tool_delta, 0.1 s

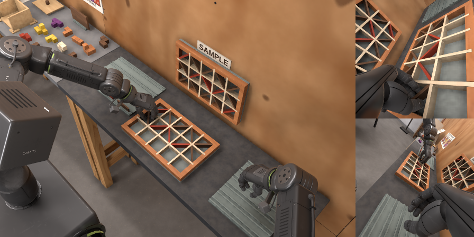R 198 865 452, 0 100 0, -57 0 82, 14, tips 13 26 104, 20 53 105, 5 53 105, -9 33 55, -17 33 50. L -102 972 795, 6 100 2, -100 6 -1, 5, tips 13 -31 105, 20 -49 106, 6 -48 105, -8 -36 47, -18 -35 43. Base. Camera 995, 0 78 63, 100 0 0

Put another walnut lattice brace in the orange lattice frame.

R500500500500500500501t500500500i500500500m500500500r500500500l500500500 L500500501500500500511t500505500i500496500m500492501r500501501l500501503 B500500500
